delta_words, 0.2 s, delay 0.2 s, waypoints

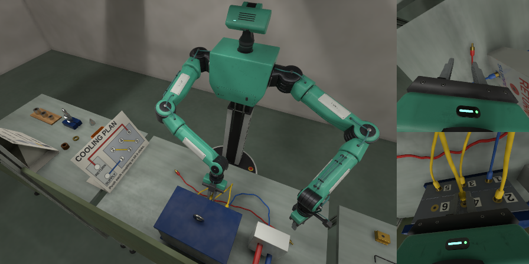R 47 991 442, -15 94 -31, 90 1 -43, 16. L 453 1011 312, 7 99 -15, -87 -1 -49, 45. Base. Camera 1138, -1 74 67, 100 2 0

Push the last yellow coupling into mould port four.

R left 1 near 4 tipnear 1 ccw 1 close 15 L down 1 near 1 tipaway 0 B500500500
